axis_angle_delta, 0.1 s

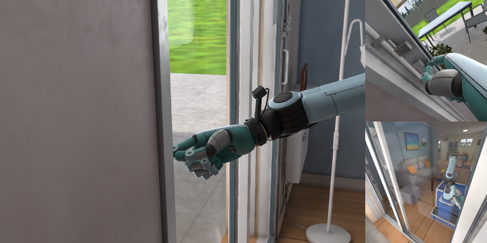R 776 224 1109, 20 89 -40, 96 -26 -12, 0, tips 39 93 113, 35 131 145, 6 48 76, -12 44 70, -26 45 65. Camera 505 997 1488, 33 -89 -31, -94 -34 -3

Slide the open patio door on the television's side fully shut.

position: -0.1 1.9 -0.1; rotation: 0.10 0.23 0.97 1.9; thumb: 0.0 0.0 0.0; index: 0.1 -0.4 0.1; middle: 0.0 0.0 0.0; ring: 0.0 0.0 0.0; little: 0.0 0.0 0.0
